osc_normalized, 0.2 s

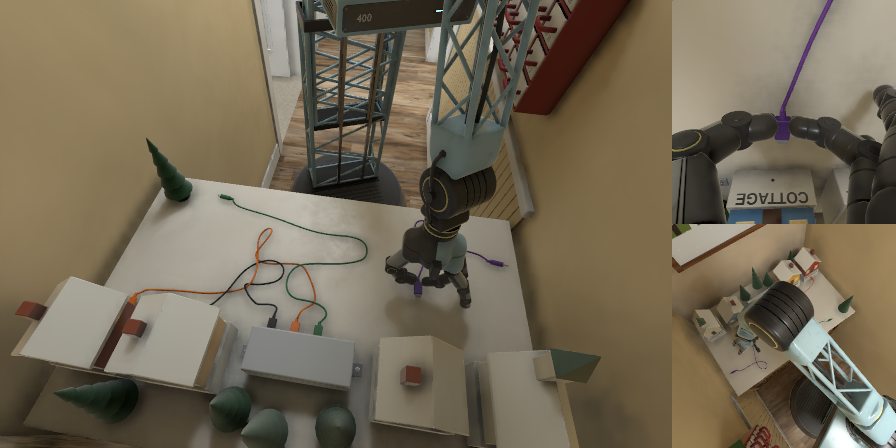R 715 -67 42, 15 -2 -99, 40 92 5, 9, tips 0 -18 158, 30 95 176, 0 14 160, -30 95 176. Base. Camera 923 -321 676, -52 15 -84, 24 97 2

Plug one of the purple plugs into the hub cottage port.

[0.017, -0.252, 0.004, -0.018, 0.009, 0.039, 1.00, 0.000, 0.000, 0.000, 0.000, 0.000, 0.000, 0.000, 0.000, 0.000, 0.000, 0.000, 0.000, 0.000, 0.000, 0.000]
